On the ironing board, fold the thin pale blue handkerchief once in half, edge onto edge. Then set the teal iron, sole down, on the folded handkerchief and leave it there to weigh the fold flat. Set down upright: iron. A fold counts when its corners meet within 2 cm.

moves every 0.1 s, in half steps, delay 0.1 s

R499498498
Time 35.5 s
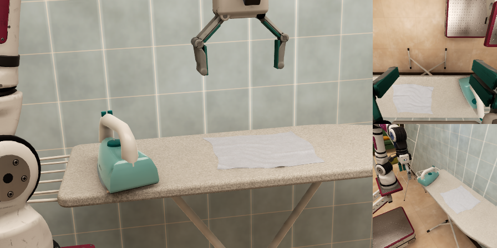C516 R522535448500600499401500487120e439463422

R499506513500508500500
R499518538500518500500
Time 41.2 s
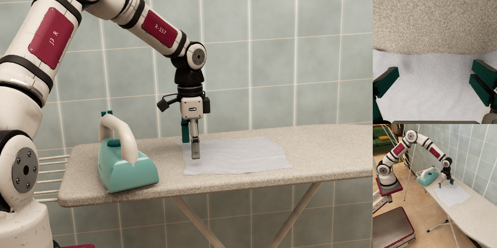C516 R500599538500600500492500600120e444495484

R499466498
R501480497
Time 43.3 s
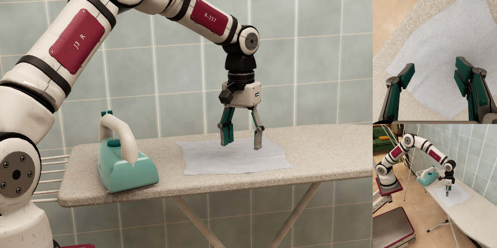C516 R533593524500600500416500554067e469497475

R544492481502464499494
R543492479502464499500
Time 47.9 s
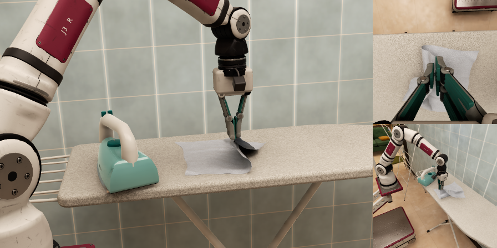C516 R519582512501600500400501491001e459480459

R422536493
R434540494
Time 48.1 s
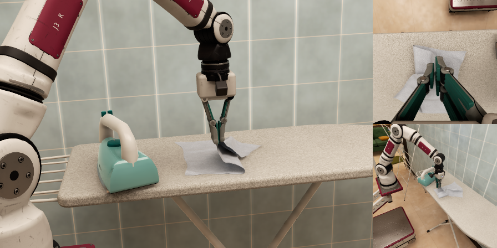C516 R510586512501600500400501491001e456478458

R450538496
R461538495
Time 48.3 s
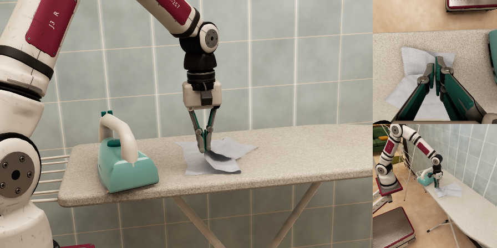C516 R504591511501600500400501491001e454478459

R465538496
R474536496
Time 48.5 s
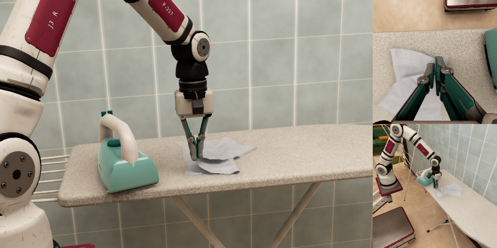C516 R500595511500600500400500491001e453479460

R479530498501500502526
R488514499
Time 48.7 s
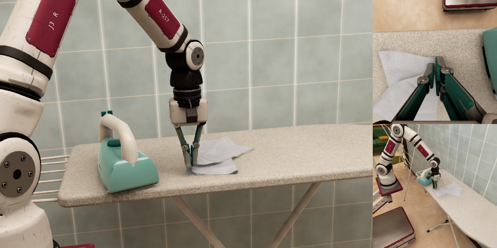C516 R497600511500600500400500491001e454479461

R497502497
hold
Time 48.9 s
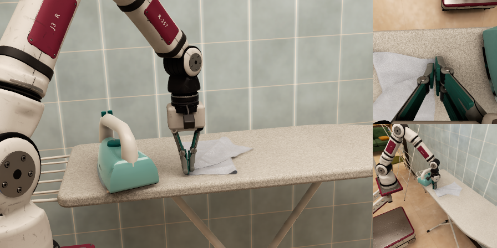C516 R496601511500600500400500491001e454480462

hold
hold
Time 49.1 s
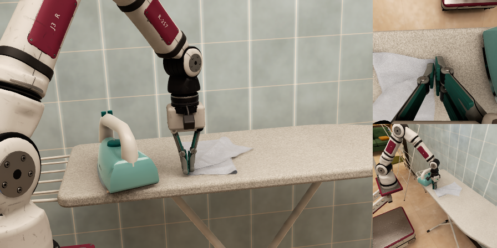C516 R496601511500600500400500491001e454480462

hold
hold
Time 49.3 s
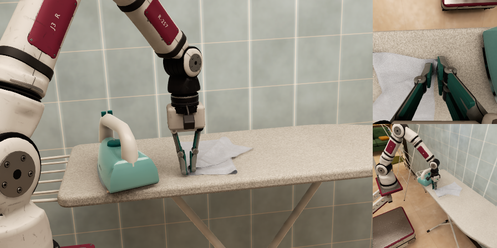C516 R496601511500600500400500491028e454480462

R499494498500500500508
R499480498
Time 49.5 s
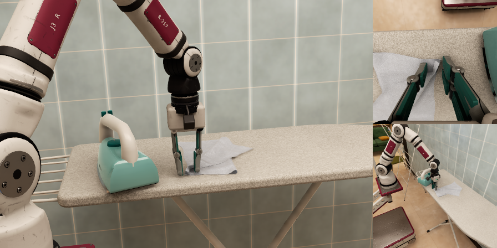C516 R496601511500600500400500491031e454480461

R499464498500500500512
R499452498
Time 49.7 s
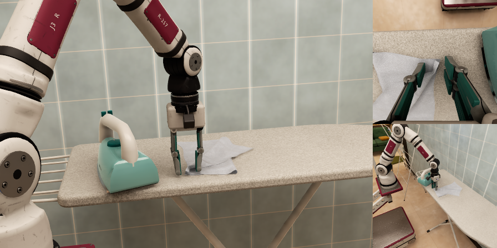C516 R496599511500600500400500491039e453478460

R499448498
R499466498
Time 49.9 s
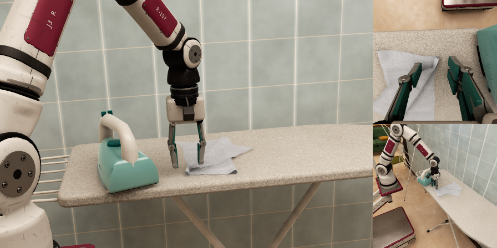C516 R496594511500600500400500491048e451476458

R499486498
hold
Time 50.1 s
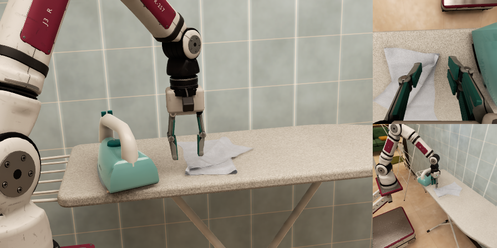C516 R496591511500600500400500491048e451476457

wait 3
R502498499
hold
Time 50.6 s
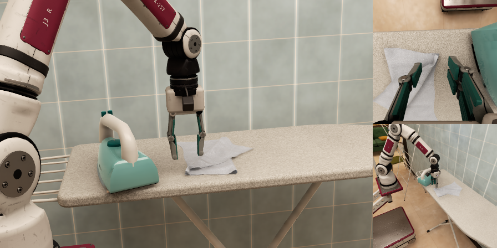C516 R496591511500600500400500491048e451476457

hold
hold
R515496515500510500500
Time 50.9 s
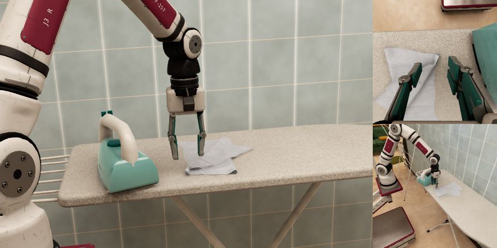C516 R497591511500600500400500491048e451476457

R533496531500520500500
R546498545500526500500
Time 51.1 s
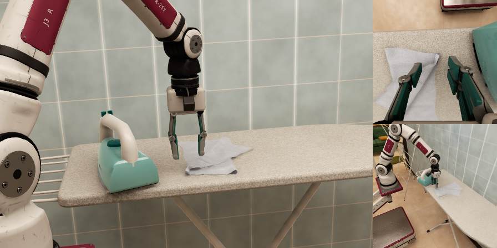C516 R499591513500600500400500496048e453478460

R554496553501532497497
R558496557502534499500
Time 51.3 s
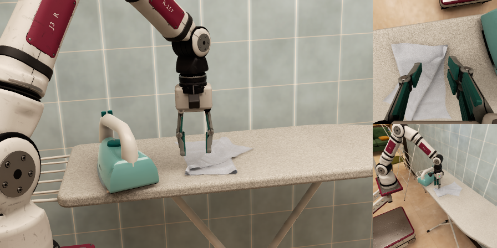C516 R504591519500600500400500506048e455483465

R558494557500534500500
R560496557500534500500
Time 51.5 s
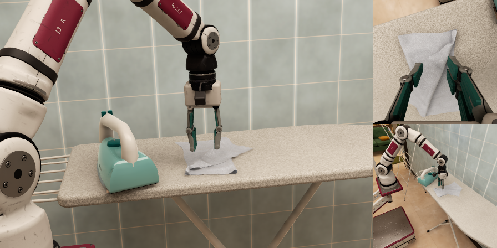C516 R511591525500600500402500519045e459488471

R556496558502534499500
R560496557502534499500
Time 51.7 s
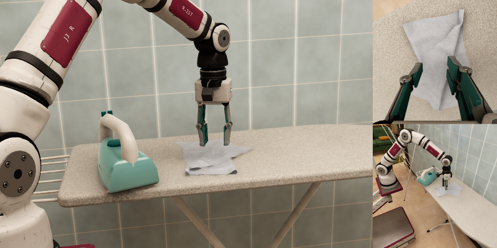C516 R517591532499600499405500532045e462494476

R556496558502534499500
R555496556501534497497
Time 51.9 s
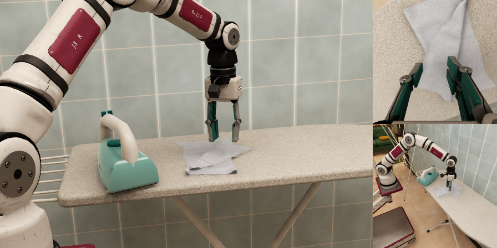C516 R524591538499600500410500544045e466502480

R552494554501532497497
R542496541502524499500
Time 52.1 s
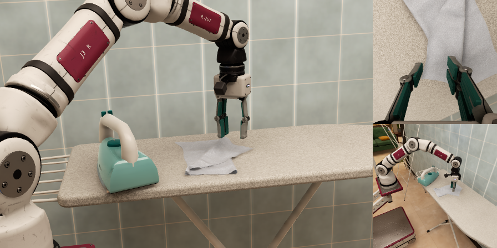C516 R529590545500600500417500555042e471510485

R529498526502516499500
R515496513502508499500
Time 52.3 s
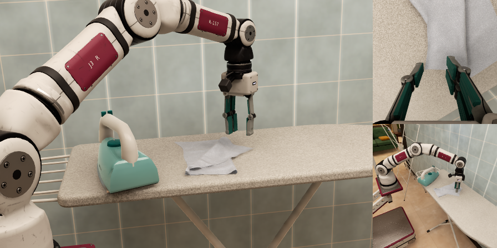C516 R534591549500600500421500562042e474517486

R502496504
hold
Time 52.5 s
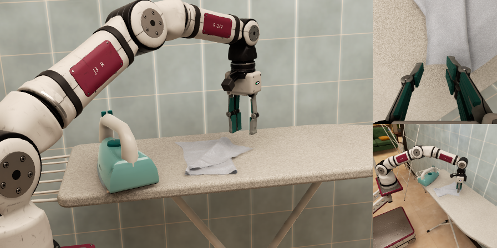C516 R535591550500600500423500564042e474518487

hold
hold
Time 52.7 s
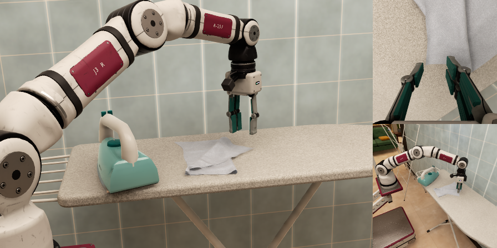C516 R535591550500600500423500564042e474518487

hold
R512516493500512500488
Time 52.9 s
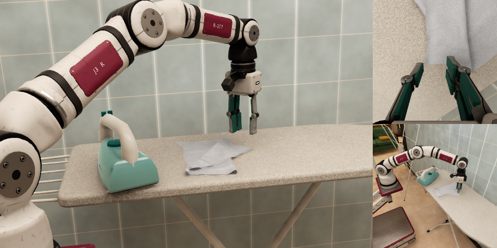C516 R535591550500600500423500563042e474518487

R521538488500520500485
R519546489500518500500
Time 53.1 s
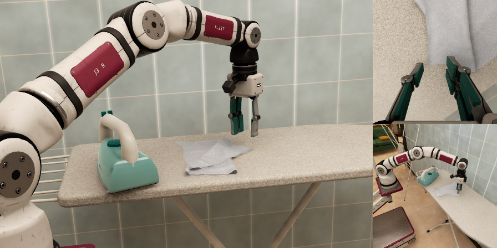C516 R537595549500600500428500569029e476520487

R510540493500510500500
R504530494
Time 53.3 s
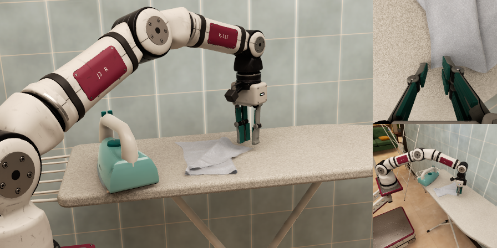C516 R539600548500600500431500572027e477523487

R499522498502502499491
R495508502
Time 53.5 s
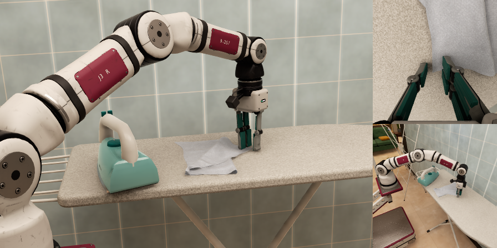C516 R539602548500600500431500573018e477523488

R495504502500500500491
R492504506
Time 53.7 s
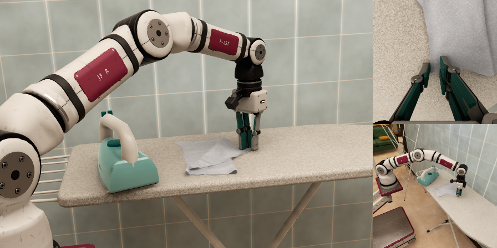C516 R538603549500600501431499573009e477523488

R493502505499500498495
R492502506
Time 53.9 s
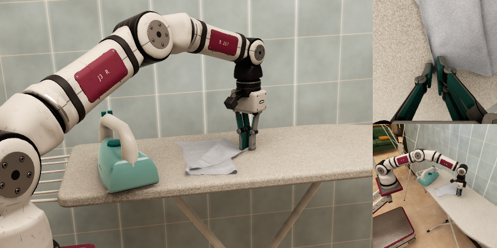C516 R538603549500600500431500573001e477524488

R492502506
hold
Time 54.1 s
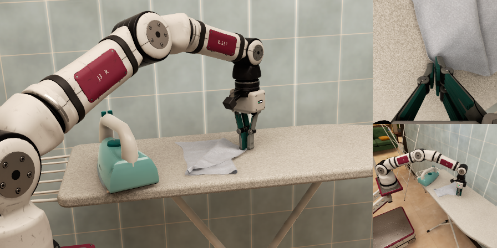C516 R537603550500600500432500573001e476524489

R495502502
hold
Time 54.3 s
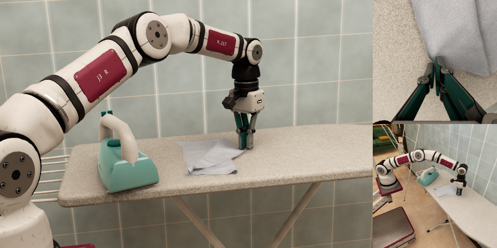C516 R537603550501600500432500573001e476524489

hold
R482476504500488500500
R469450509500478500500
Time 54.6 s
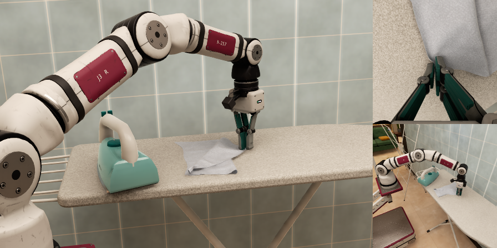C516 R536602551500600500429500571001e475522489

R454426514500470500500
R441424515500466500500
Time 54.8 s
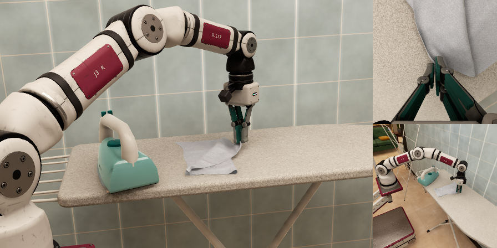C516 R531595552500600500422500563001e472518488

R427428519500464500500
R420440522500462500500
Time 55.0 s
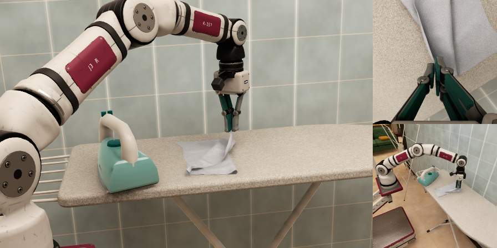C516 R524587554501600500414500551001e467512487

R413462525500462500500e446464506
R409482527500462500500e449472509
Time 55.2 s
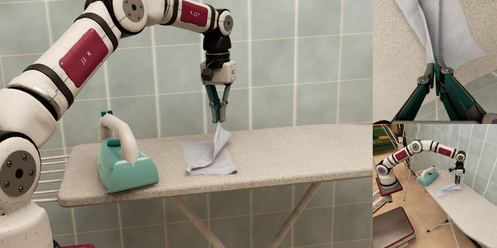C516 R515583557501600500408500539001e462507488

R407508528498462501500
R416526524500464500500
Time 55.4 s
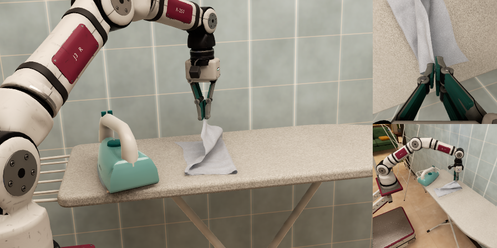C516 R505583560500600500403500525001e457505488

R426540522500466500500
R444542516500472500500
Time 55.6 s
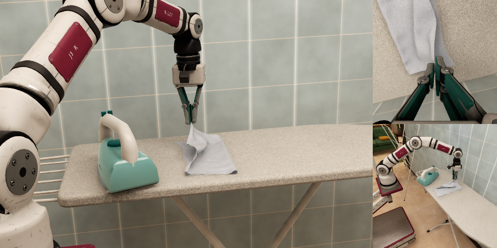C516 R497588563501600500401501512001e453504489

R455546511500474500500
R465544509501476502500
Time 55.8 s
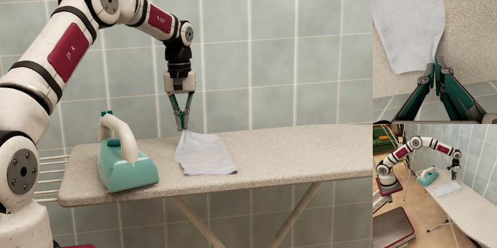C516 R491594564501600500400501502001e451505490

R475538507501480502500
R480532504500484500526
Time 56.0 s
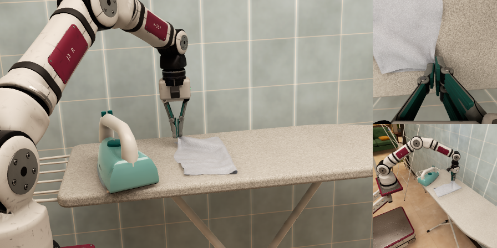C516 R489598565500600500400500494001e451507491

R487518501
hold
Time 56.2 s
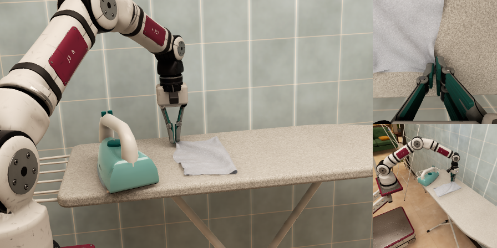C516 R487601566500600500400500490021e450507492

hold
R501492497500500500508
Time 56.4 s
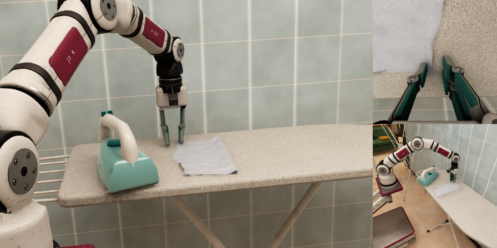C516 R487601566500600500400500491027e451507492

R501480497
R499464498500500500512
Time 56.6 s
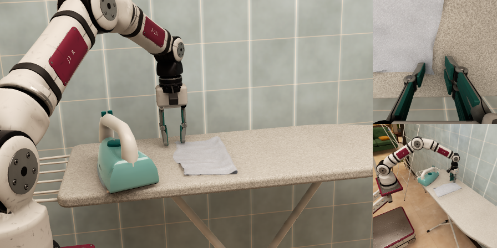C516 R487600566500600500400500490035e451507492

R499452498
R499448498
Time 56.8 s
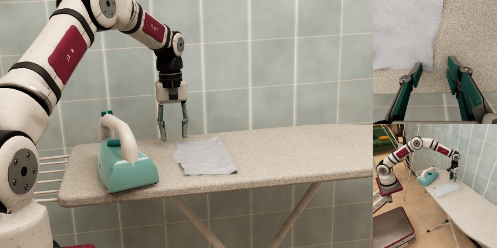C516 R487595566500600500400500490048e450505491

R499464498
hold
